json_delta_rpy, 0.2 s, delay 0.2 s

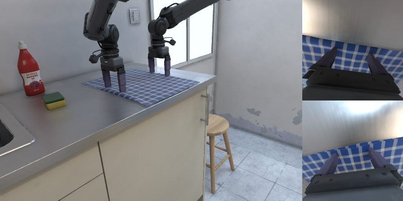R 436 -143 933, 0 0 -100, -100 5 0, 94. L 446 129 932, 0 0 -100, 100 -4 0, 93. Base. Camera -249 630 1203, 65 -66 -38, -73 -68 -7

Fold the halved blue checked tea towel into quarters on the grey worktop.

{"right": {"position": {"x": 0.2, "y": -0.7, "z": 0.4}}}
